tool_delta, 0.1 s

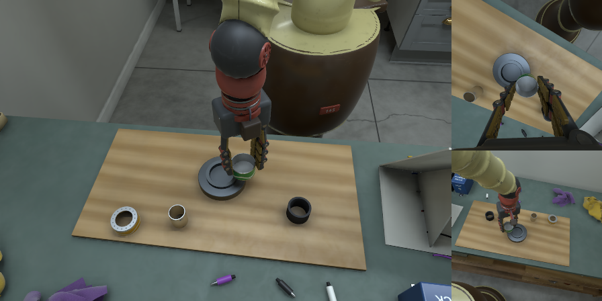R 10 545 381, 1 100 0, 93 -1 37, 51. Camera 633, -4 80 60, 100 5 0

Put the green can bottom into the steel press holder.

R520467501501501500490
